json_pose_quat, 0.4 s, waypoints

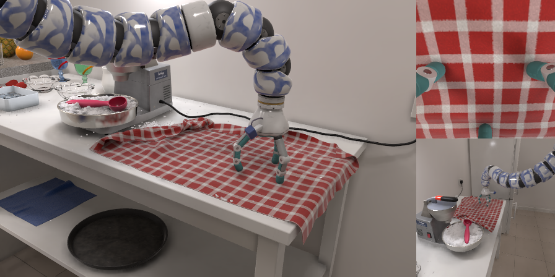R 635 -553 14, 0 0 -100, 49 87 0, 102, tips 0 -59 147, 51 29 146, -51 29 146. Camera -137 -893 406, 78 51 -36, 56 -83 3
{"arm": {"position": [0.635, -0.553, 0.014], "rotation": [0.001, 0.255, 0.967, 0.000], "gripper": 0.102, "thumb": [0.000, -0.059, 0.147], "index": [0.051, 0.029, 0.146], "middle": [-0.051, 0.029, 0.146]}}

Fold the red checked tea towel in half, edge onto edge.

{"arm": {"position": [0.628, -0.567, 0.008], "rotation": [-0.002, 0.256, 0.967, -0.002], "thumb": [0.000, -0.059, 0.146], "index": [0.051, 0.030, 0.147], "middle": [-0.051, 0.030, 0.147]}}
